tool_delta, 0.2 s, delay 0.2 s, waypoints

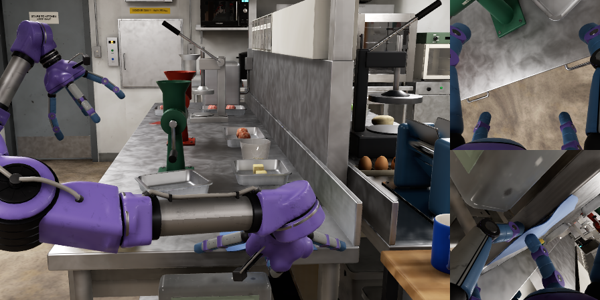R 93 423 927, -5 61 79, -2 -80 61, 9, tips 0 -15 179, 146 0 157, 0 14 179, -146 0 158. L -411 217 1444, 49 85 16, 39 -5 -92, 195, tips 0 110 179, 110 0 179, 0 -110 179, -110 0 179. Camera 1308, 0 22 98, 100 0 0

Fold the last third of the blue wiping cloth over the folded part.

R500500497502500500491t500509500i500500500m500490501r501500500 L500501500
